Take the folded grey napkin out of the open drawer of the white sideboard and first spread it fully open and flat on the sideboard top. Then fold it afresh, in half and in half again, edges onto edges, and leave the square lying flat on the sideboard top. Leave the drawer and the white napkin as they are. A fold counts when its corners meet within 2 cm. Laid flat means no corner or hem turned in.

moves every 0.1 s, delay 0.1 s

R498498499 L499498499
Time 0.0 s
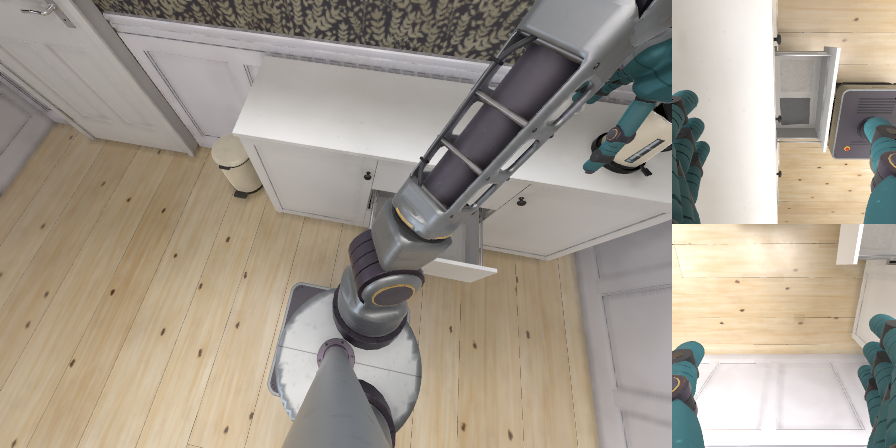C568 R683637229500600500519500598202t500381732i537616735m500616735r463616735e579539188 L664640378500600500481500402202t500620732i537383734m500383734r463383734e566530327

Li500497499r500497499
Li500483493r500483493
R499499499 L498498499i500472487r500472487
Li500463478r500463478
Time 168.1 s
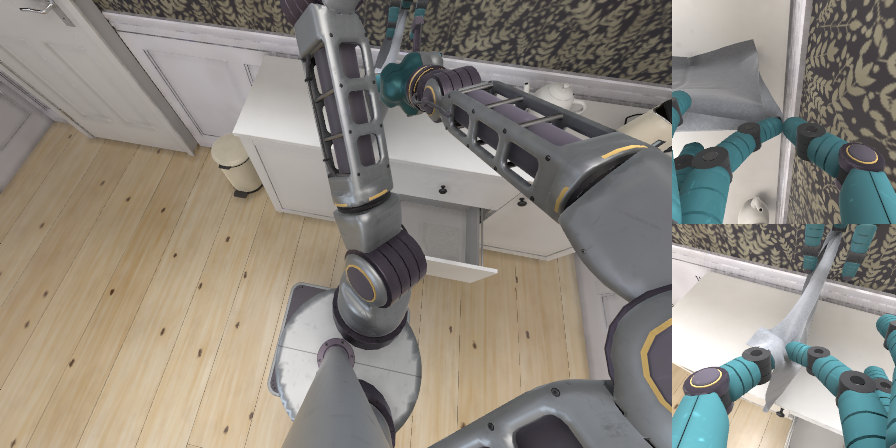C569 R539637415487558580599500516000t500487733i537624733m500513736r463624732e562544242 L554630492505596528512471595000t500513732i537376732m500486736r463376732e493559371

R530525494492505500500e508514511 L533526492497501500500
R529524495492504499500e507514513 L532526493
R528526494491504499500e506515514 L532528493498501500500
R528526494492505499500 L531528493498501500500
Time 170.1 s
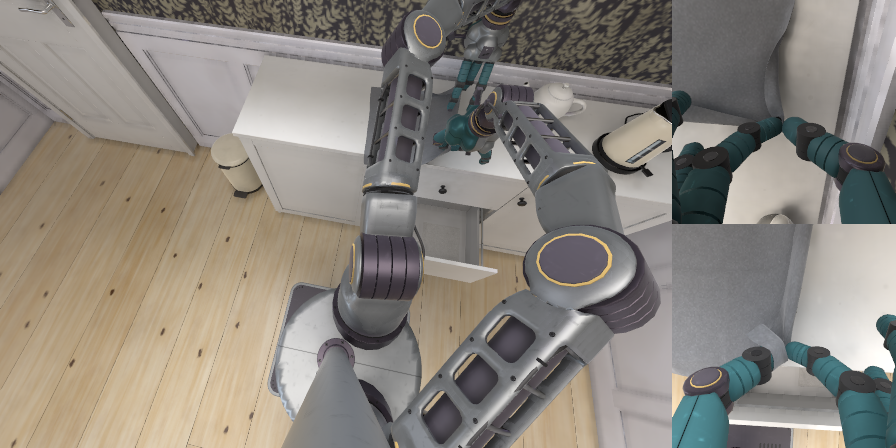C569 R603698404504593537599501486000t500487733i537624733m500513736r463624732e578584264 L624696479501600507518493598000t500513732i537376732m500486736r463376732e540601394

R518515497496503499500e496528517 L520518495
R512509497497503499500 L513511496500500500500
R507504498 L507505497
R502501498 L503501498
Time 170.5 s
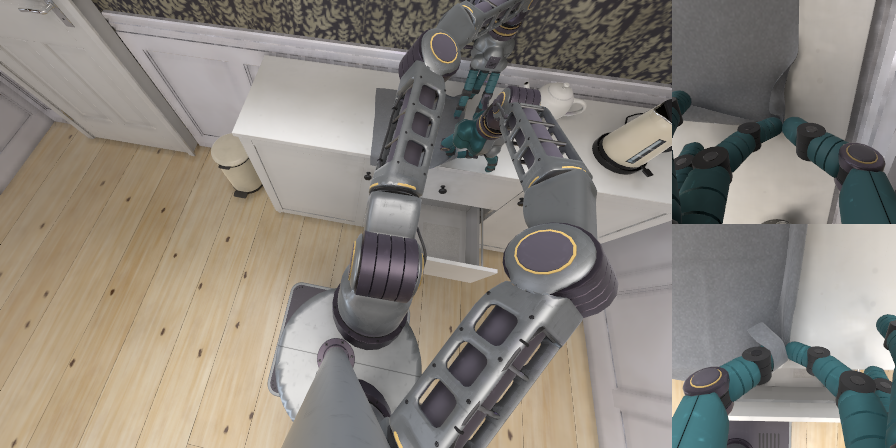C569 R610704402504595531598501482000t500487733i537624733m500513736r463624732e578595269 L632704478501600504518496598000t500513732i537376732m500486736r463376732e551609394

hold
R498498499500500499500
hold
R499498499 L499498498
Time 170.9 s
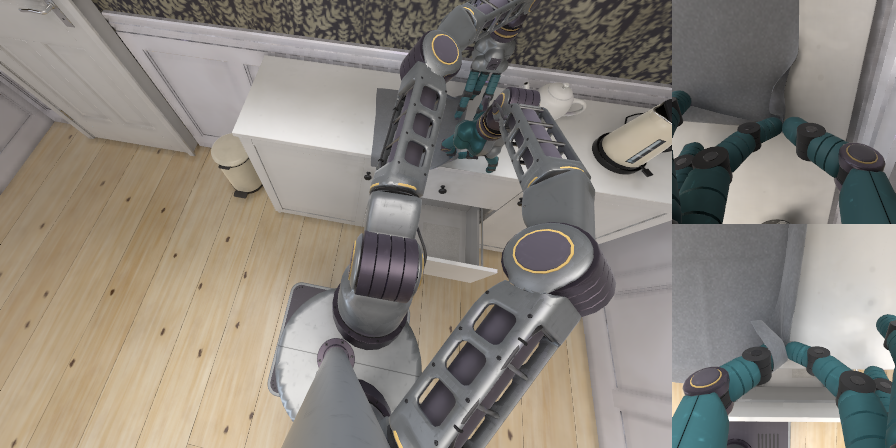C569 R611705402505595531598500482000t500487733i537624733m500513736r463624732e578595270 L633704478501600505518495598000t500513732i537376732m500486736r463376732e552610394

L499498498
hold
hold
R498498499 L497497499
R497497500 L496497500
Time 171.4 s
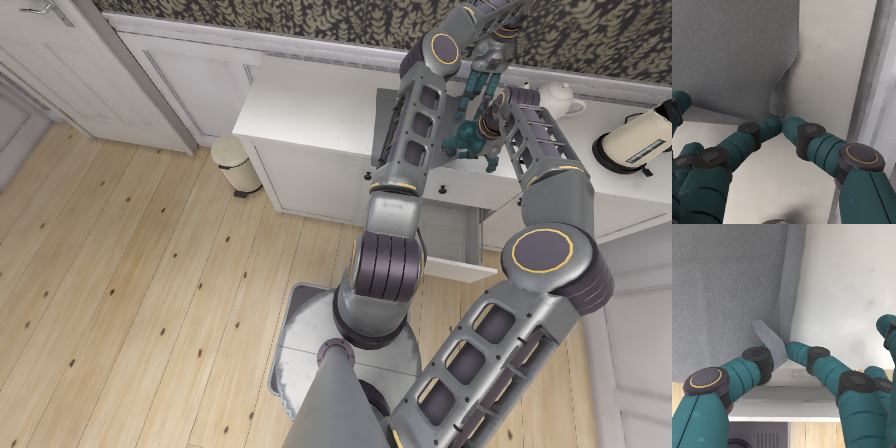C569 R611705402505595530598500482000t500487733i537624733m500513736r463624732e577595270 L633704478501600505518495598000t500513732i537376732m500486736r463376732e552610394

hold
R497498499
hold
hold
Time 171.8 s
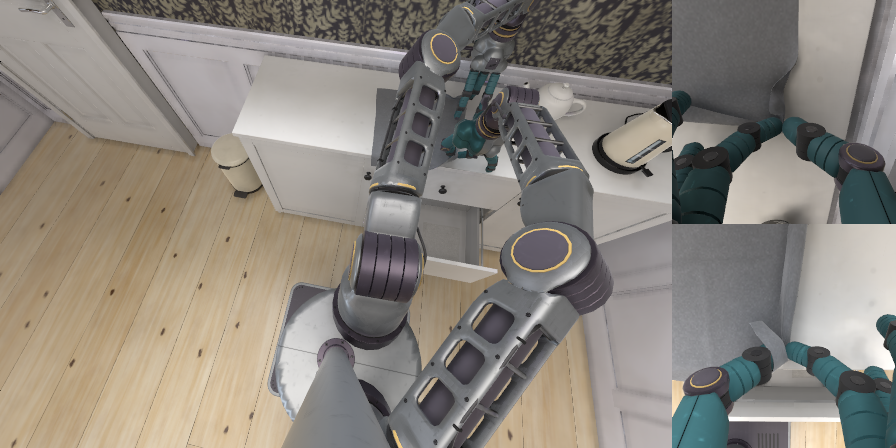C569 R611705403506595530598500482000t500487733i537624733m500513736r463624732e577595270 L632704478501600505518495598000t500513732i537376732m500486736r463376732e552610394

hold
L498497499
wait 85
R497496499 L497496499500497499500
R495494499501500499500 L495493499500492499500
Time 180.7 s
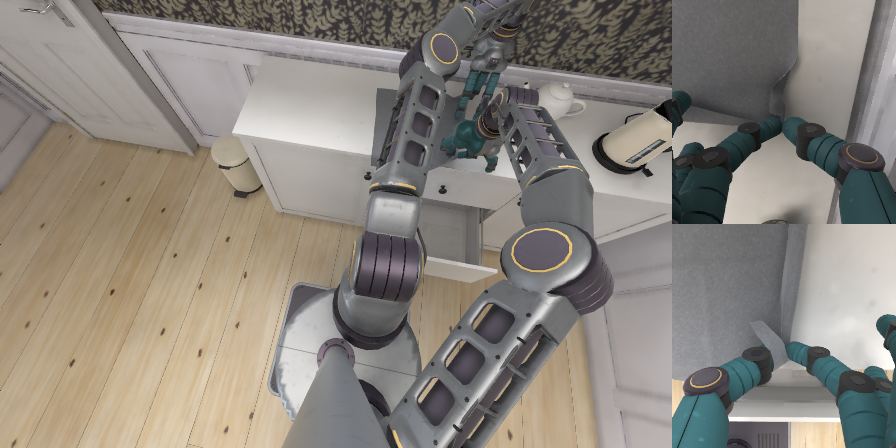C569 R610705402505595530598500482000t500487733i537624733m500513736r463624732e577595270 L632704478501600505518495598000t500513732i537376732m500486736r463376732e552610394

R493491500502499499500 L493489500500488499500
R491490500503498500500 L492487500501485499500
R491489500503498500500 L491487500501483498500
R490490500503499500500 L491487500500483498500
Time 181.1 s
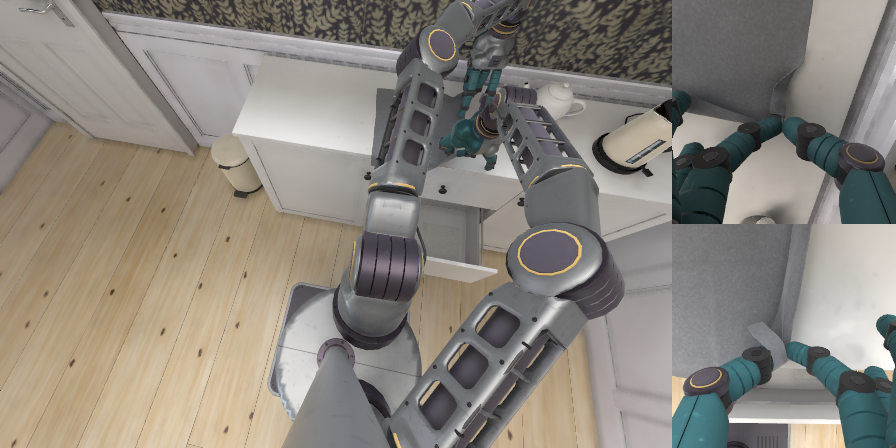C569 R608702403506594533599500483000t500487733i537624733m500513736r463624732e578592268 L630701478501600506501494600000t500513732i537376732m500486736r463376732e549607394

R489489501503499500500 L490486501500483498500
R489487501503498500500 L490485502500483499500
R487483501503498500500 L486480503500484499500
R484479502504498500500 L483474502501485498500
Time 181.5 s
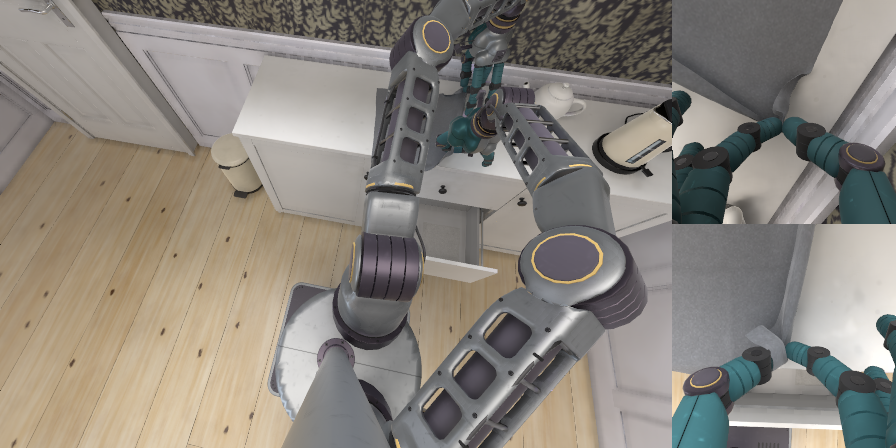C569 R604698404506593537599500485000t500487733i537624733m500513736r463624732e578587265 L626696479502600508475493596000t500513732i537376732m500486736r463376732e545602394

R479473503507497499500 L477467503502488498500
R475468503510495500500e501478485 L472460504503492498500
R473464502511494500500e503478482 L470457505504496499500
R474464503510495501500e504483483 L470457506504498499500
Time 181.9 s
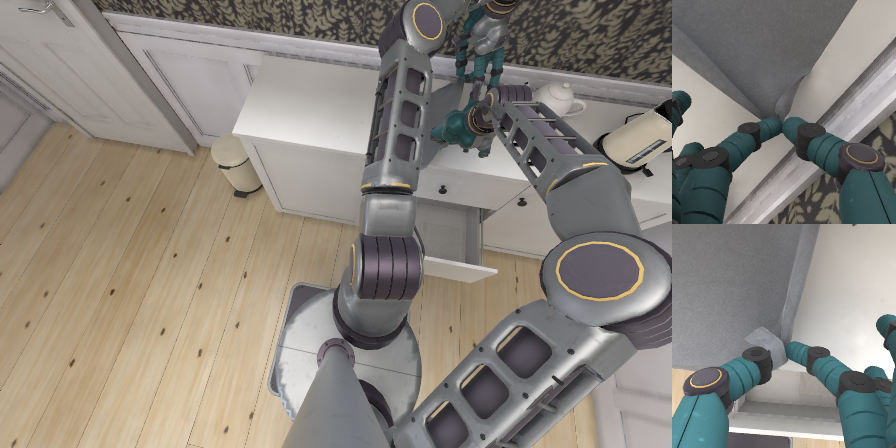C569 R596688406505588547599500490000t500487733i537624733m500513736r463624732e578576259 L618684481502599511457491590000t500513732i537376732m500486736r463376732e535592392

R474465504510495501500e503486485 L471458506503498498500
R474466505510495501500e503488486 L469459506503498499500
R473466504509495501500e503490487 L469459506503498499500
R474464504509495501500e503491488 L470458506504498499500
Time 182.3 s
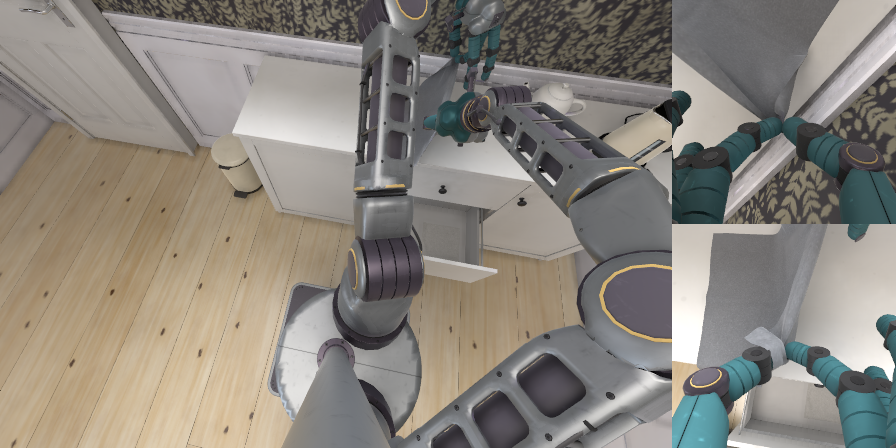C569 R585674409501580560600500497000t500487733i537624733m500513736r463624732e578566251 L606667484504598518453486587000t500513732i537376732m500486736r463376732e524580388

R473465504510494501500e503493489 L469459506503498499500
R472467504510494501500e502494490 L468460506503498499500
R471467505510495501500e502495492 L467461507504498499500
R470467506509495500500e501496494 L466462507504498499500
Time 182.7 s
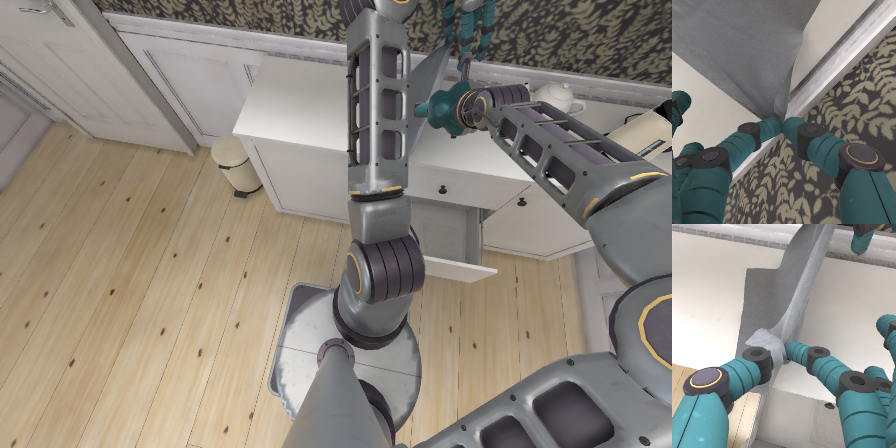C569 R574659412496570571600500505000t500487733i537624733m500513736r463624732e577559244 L593650488505597524450482585000t500513732i537376732m500486736r463376732e515569382

R469468506507495501500e499497497 L464462507503499499500
R468469507506495501500e498499500 L463464508503500500500
R467470507505496501500 L463466508503500500500e489489490
R466471507505496502500 L462467508504500500500
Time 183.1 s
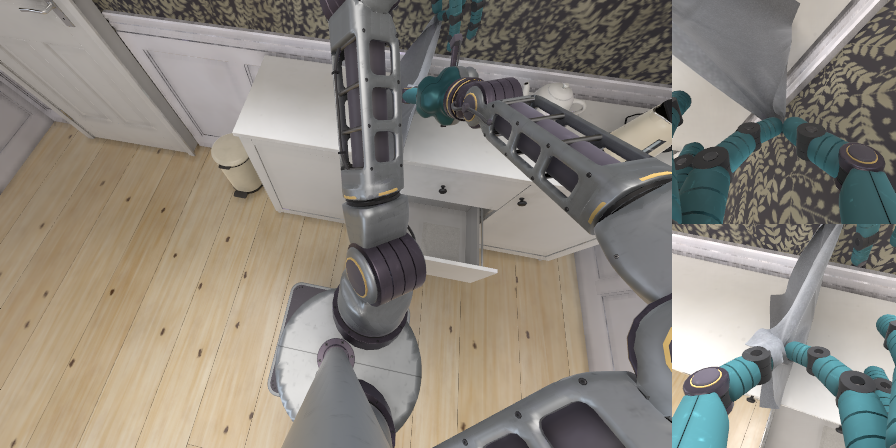C569 R562645415491562578599499511000t500487733i537624733m500513736r463624732e575554241 L579634491506595529449478583000t500513732i537376732m500486736r463376732e507561376

R464470507505496502500 L461467508504500500500
R465471507505496501500 L459469509504499500500
R464472508506496501500 L459470509503499499500
R464473508506496501500 L459471509503500499500
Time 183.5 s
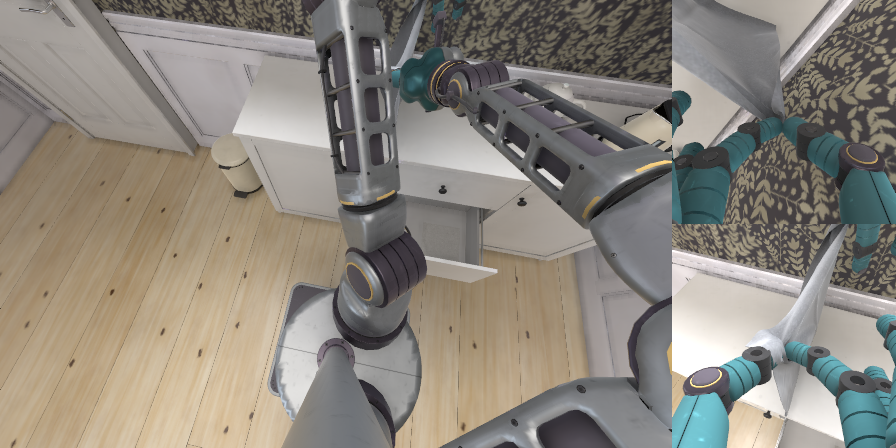C569 R547633419486556581599500517000t500487733i537624733m500513736r463624732e572551241 L563621495507594535449473582000t500513732i537376732m500486736r463376732e500555369

R463474508506495501500 L458472509504500500500
R463475508506495501500 L458473508505500500500
R462478508505496502500e489499511 L457475508504500500500
R459480508504496501500 L455479509503500500500
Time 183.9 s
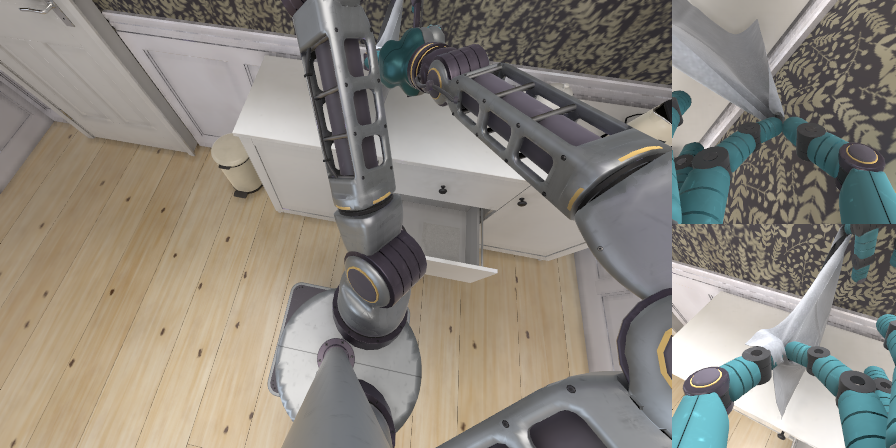C569 R531622423480550585597500523000t500487733i537624733m500513736r463624732e568549243 L546609499508591540449470580000t500513732i537376732m500486736r463376732e493552365

R457485508503497501500 L453485510502501501500
R457491508503497501500 L453491510502502501500
R463495506 L460494508502501501500
R471496504502498500500 L468496505502501501500
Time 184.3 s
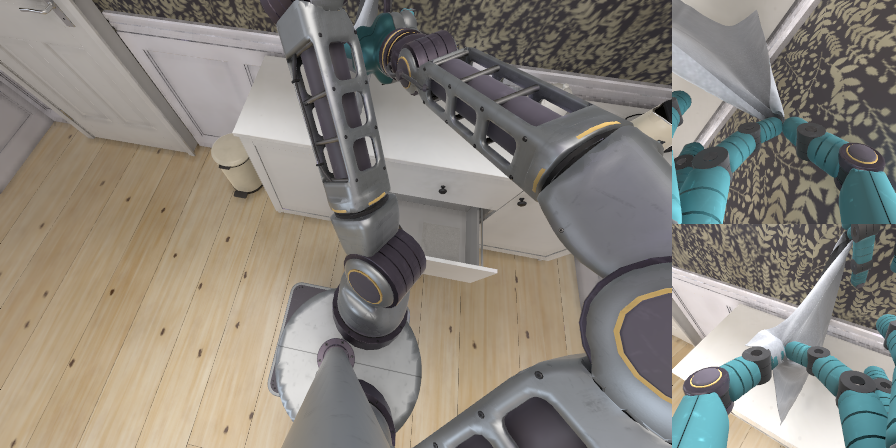C569 R513617427475546585596500528000t500487733i537624733m500513736r463624732e560547247 L527603504509590542451467581000t500513732i537376732m500486736r463376732e486554364

R480495502 L479496502
R488497500 L486497501501500501500
R495498499 L494498500
hold
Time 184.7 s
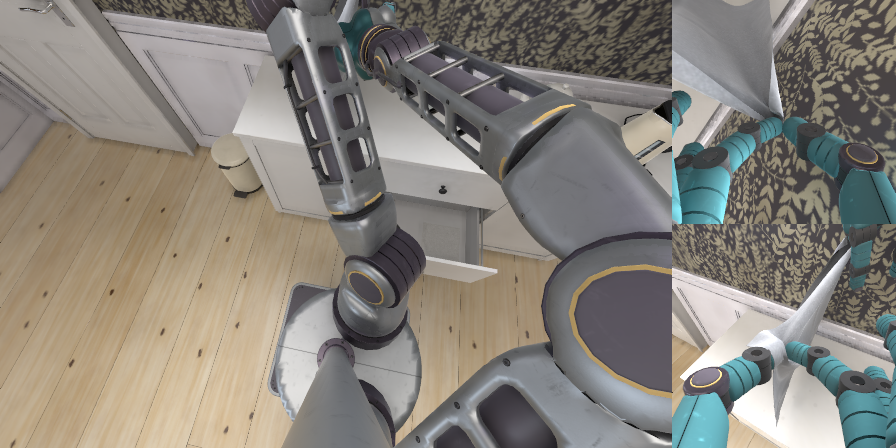C569 R504615429474544586596500529000t500487733i537624733m500513736r463624732e554545250 L516602506509589544452466581000t500513732i537376732m500486736r463376732e483556363

R501499498 L501498498
hold
R500498498 L500498498
hold
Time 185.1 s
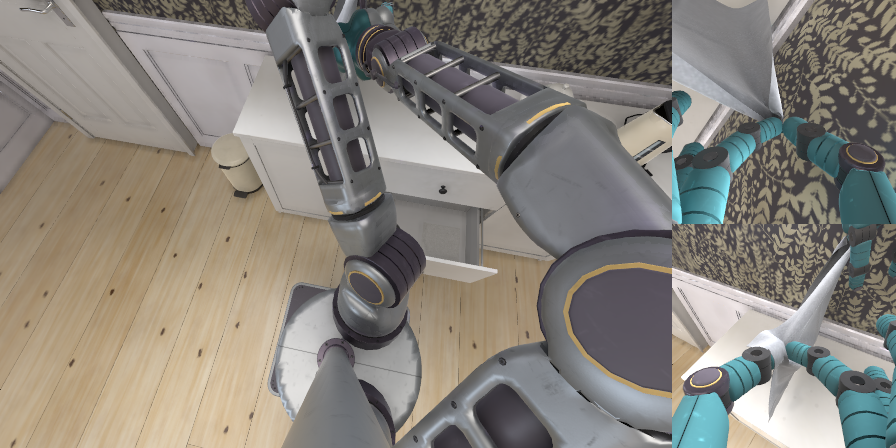C569 R503616429474544586596500529000t500487733i537624733m500513736r463624732e553545250 L516602506509589544452465581000t500513732i537376732m500486736r463376732e482556363

L501499498
R501499498 L502499498
hold
R501498498 L501498498
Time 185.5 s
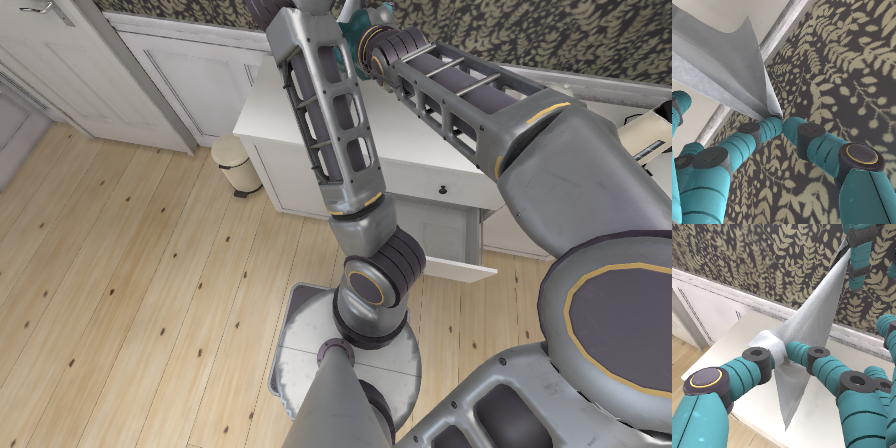C569 R503616429474544586596500529000t500487733i537624733m500513736r463624732e553545250 L516602506509589544452465581000t500513732i537376732m500486736r463376732e482555363

R501498498
hold
hold
hold
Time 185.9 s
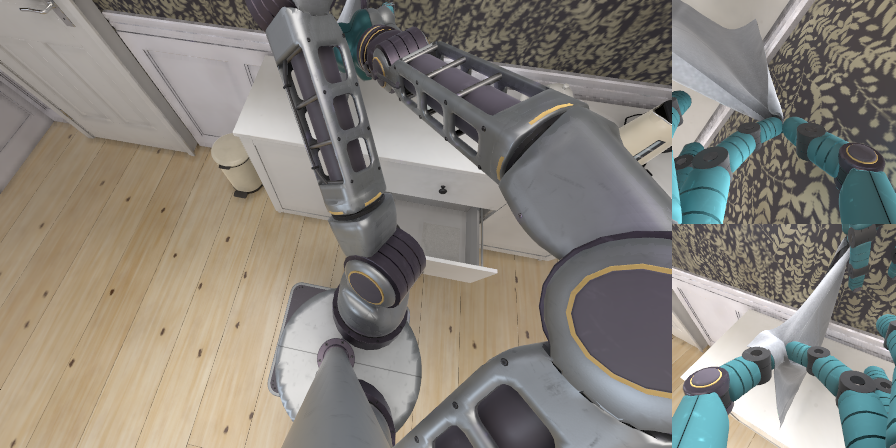C569 R504616429474544586596500529000t500487733i537624733m500513736r463624732e553545250 L516602506509589544452465581000t500513732i537376732m500486736r463376732e482555363

hold
hold
L500498498501499500500
hold
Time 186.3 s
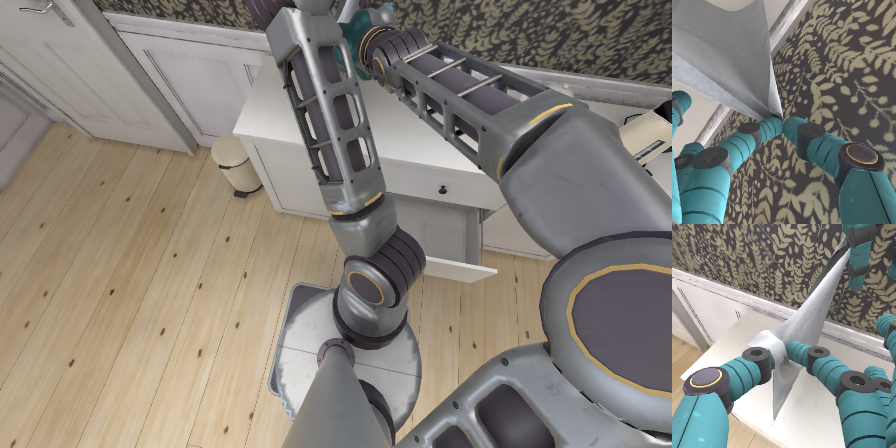C569 R504616429474544586596500529000t500487733i537624733m500513736r463624732e553545250 L516602506509589544452465581000t500513732i537376732m500486736r463376732e482555363

hold
R500498498
R503500497 L505500498
R510504496499501500500 L512504497499500500500
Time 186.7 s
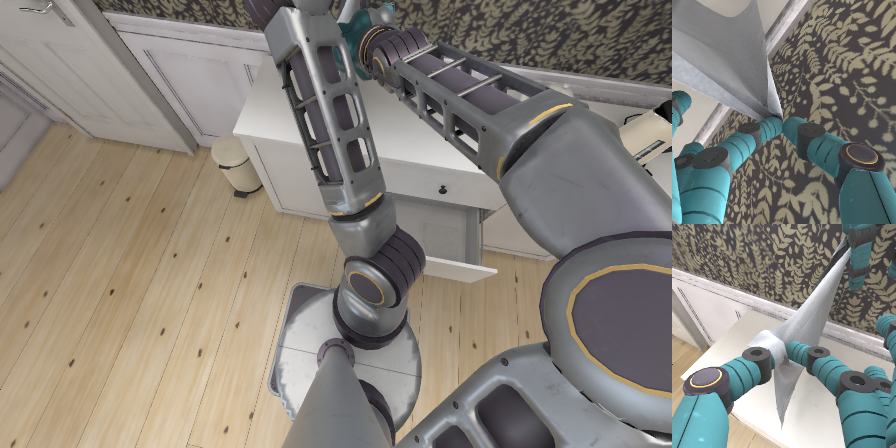C569 R504616429474544586596500529000t500487733i537624733m500513736r463624732e553545250 L516602506508589545452464580000t500513732i537376732m500486736r463376732e482555362

R520509495498502500500 L522509495
R528514493497503500500 L532515493498499500500
R533517492496503499500e512508500 L538518491498498500500
R536518492496504499500 L541518491498498500500
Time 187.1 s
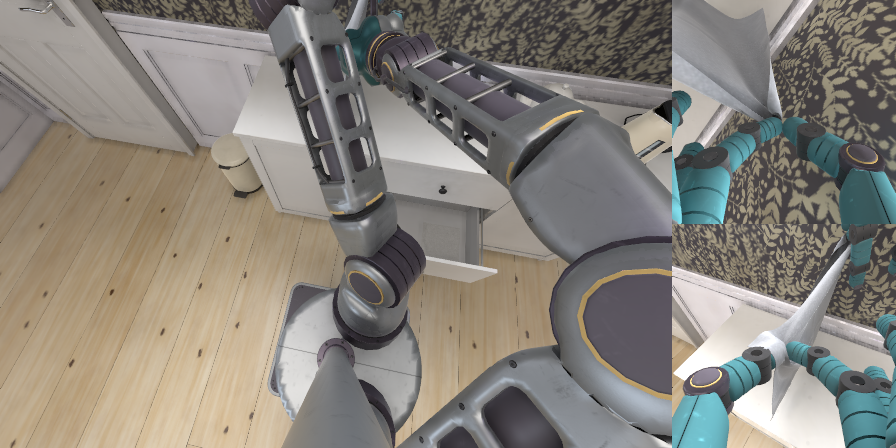C569 R511620427477547585596500526000t500487733i537624733m500513736r463624732e556545249 L525607504508590543451466581000t500513732i537376732m500486736r463376732e484555363

R535518492495504499500 L540518491498498499500
R533519492495504499500 L538519491497498499500
R533519492496504499500 L537520491
R532521492496503499500 L537522492498499499500
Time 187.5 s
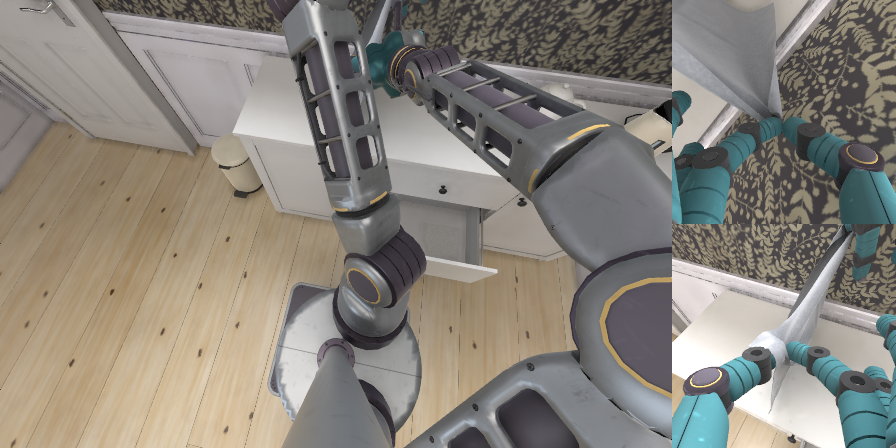C569 R526629425482552583598501521000t500487733i537624733m500513736r463624732e560547248 L542616501507592540448469580000t500513732i537376732m500486736r463376732e490555366

R531522492495503499500 L535524492498499499500
R530523494495504499500e506510507 L534525492497499499500
R528524494494504499500e503509509 L533526493497500499500
R528524494493504499500e504511510 L532527493497500500500
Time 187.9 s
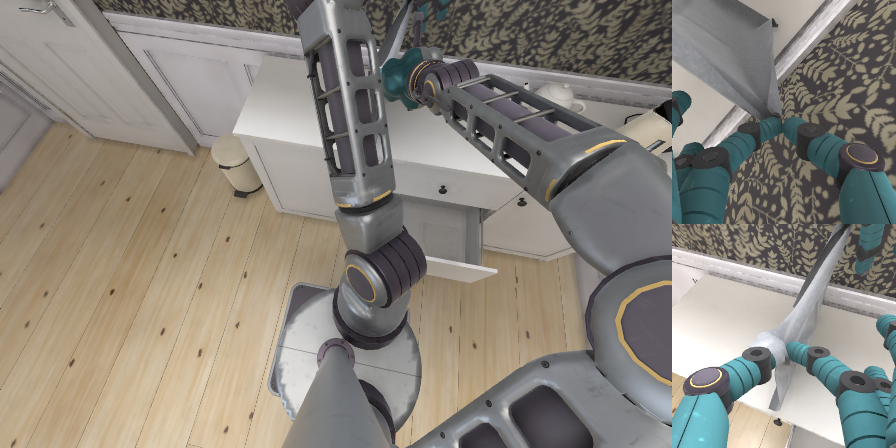C569 R540639422486558580599501516000t500487733i537624733m500513736r463624732e565551247 L557627498506593536446473580000t500513732i537376732m500486736r463376732e496557370

R528525494492505499500e504513511 L532528493497500500500
R527526494492505499500 L532528493498500500500
R526526494492505499500 L530529494498499500500
R525526494493504499500 L529530493497499500500
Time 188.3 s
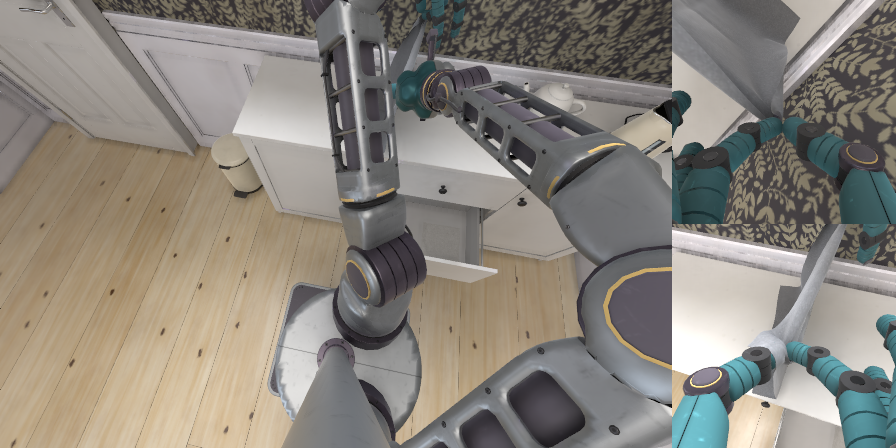C569 R552651420492566574599502510000t500487733i537624733m500513736r463624732e568555250 L571640496505595532446476581000t500513732i537376732m500486736r463376732e503562375

R525527495493504499500 L530530493497500499500
R526527495493504499500 L529530494498500499500
R524527494493504499500e501517516 L529530494498500500500
R524526494493504499500e499517516 L530529494498500500500
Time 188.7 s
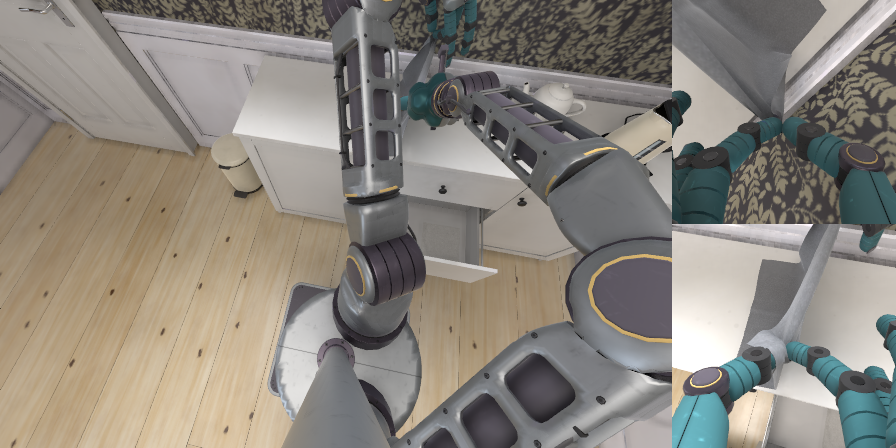C569 R564664418496574567600502504000t500487733i537624733m500513736r463624732e571562253 L584655493505596527445480581000t500513732i537376732m500486736r463376732e510569381

R524526495493504499500e500519517 L529529493497499500500
R525526495493505499500 L529530493497499499500
R525526495492505499500 L529530494498500499500
R525526495491505498500 L529530494498500500500
